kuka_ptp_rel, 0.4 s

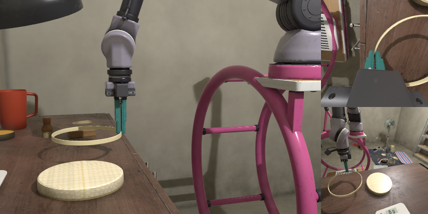R joints 104 48 0 113 -7 22 -108, 97 -597 73, 0 0 -100, 0 -100 0, 2. Camera 1027 -731 275, -96 26 -15, 26 97 0

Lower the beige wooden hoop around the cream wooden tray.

PTP_REL {A1 -0.32, A2 -0.23, A3 -0.02, A4 0.15, A5 0.02, A6 0.10, A7 0.23}
GRIP(0.0)
